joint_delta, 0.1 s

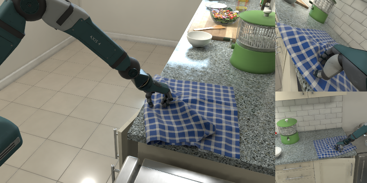R joints 48 36 102 1 14, 492 -447 928, 16 5 -99, 51 -86 4, 32, tips 15 24 124, 21 71 126, 4 71 126. Torso joints 631. Camera -310 -640 1523, 79 27 -55, 33 -94 1

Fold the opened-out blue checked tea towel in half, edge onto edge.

R500479498525501499t500500500i500499500m500499500
